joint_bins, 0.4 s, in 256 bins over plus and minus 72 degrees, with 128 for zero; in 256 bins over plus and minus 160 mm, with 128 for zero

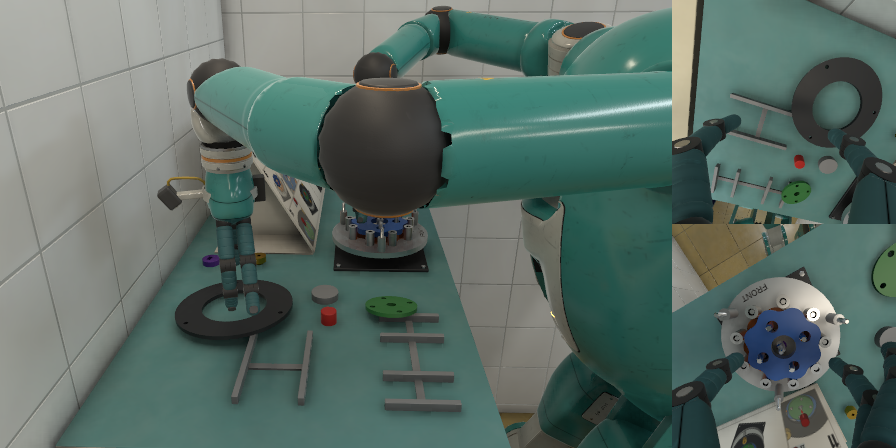R joints 92 72 -79 124 95 -78 0, 376 -189 96, -5 4 -100, 31 95 2, 115, tips 0 -53 145, 12 100 130, -12 58 146. L joints 94 50 -71 85 -89 90 -14, 538 149 120, 0 0 -100, 37 -93 0, 120, tips 0 58 145, 12 -55 147, -12 -104 128. Torso joints 462. Base. Camera 325 733 452, 13 -91 -39, -99 -14 0

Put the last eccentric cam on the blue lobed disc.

131 129 131 128 132 125 128 233 128 128 128 128 129 127 128 128 128 128 128 128 128 128 128 145 182 128 125 128 128 138 128 128 162 144 128 128 128 128
